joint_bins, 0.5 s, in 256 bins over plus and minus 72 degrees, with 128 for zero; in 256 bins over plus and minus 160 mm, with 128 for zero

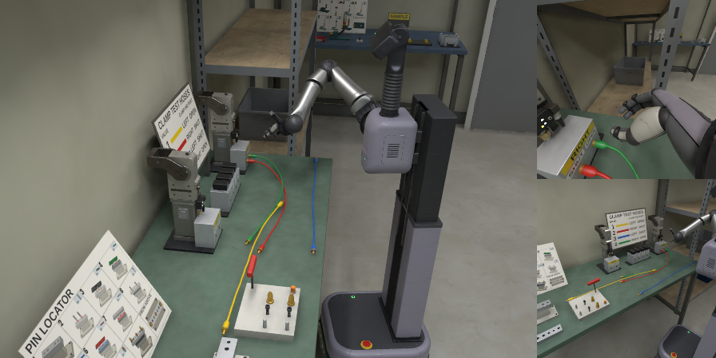R joints 137 52 28 128 54 97 18, 467 -316 1001, 72 -27 -65, -35 -94 0, 23, tips 12 21 104, 20 57 105, 5 57 106, -9 34 55. Torso joints 770. Base. Camera 563 1704 1893, -5 -88 -48, -100 5 1

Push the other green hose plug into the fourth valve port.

127 126 129 128 129 129 129 73 128 128 128 128 128 128 128 128 128 128 128 128 128 138 155 128
